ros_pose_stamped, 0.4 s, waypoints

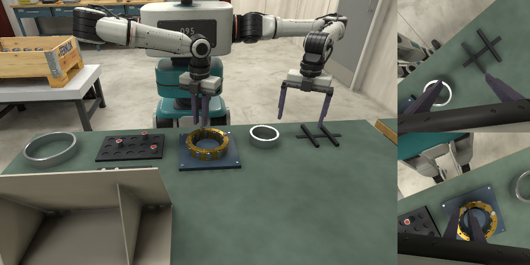R 308 38 949, 0 0 -100, 47 88 0, 22. L 316 385 952, 0 0 -100, 47 88 0, 122. Base. Camera 1078 24 1405, -84 1 -55, 2 100 -2
right_pose: {position: {x: 0.3080, y: 0.0377, z: 0.9493}, orientation: {x: 0.243, y: 0.970, z: 0.001, w: 0.002}}
right_gripper: {position: 0.0216}
left_pose: {position: {x: 0.3160, y: 0.3845, z: 0.9524}, orientation: {x: 0.244, y: 0.970, z: -0.001, w: 0.001}}
left_gripper: {position: 0.1217}
base: {forward: 0.0000, left: 0.0000, turn_left: 0.000}

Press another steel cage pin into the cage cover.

right_pose: {position: {x: 0.3923, y: -0.0921, z: 0.9541}, orientation: {x: 0.244, y: 0.970, z: 0.000, w: 0.001}}
left_pose: {position: {x: 0.3158, y: 0.3843, z: 0.9522}, orientation: {x: 0.244, y: 0.970, z: -0.001, w: 0.002}}
